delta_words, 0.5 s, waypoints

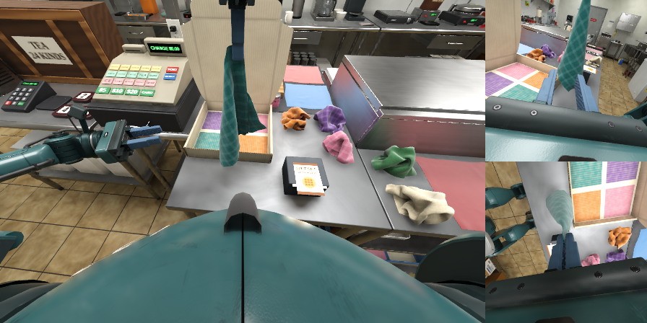R -8 111 349, -2 100 4, 1 -4 100, 2. L -230 295 321, 97 1 25, 25 0 -97, 31. Base. Head 0 52. Camera 496, 0 79 62, 100 0 0

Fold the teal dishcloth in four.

R right 10 down 3 away 9 tipaway 3 ccw 7 tipright 13 close 2 L right 0 B500500500 E499500
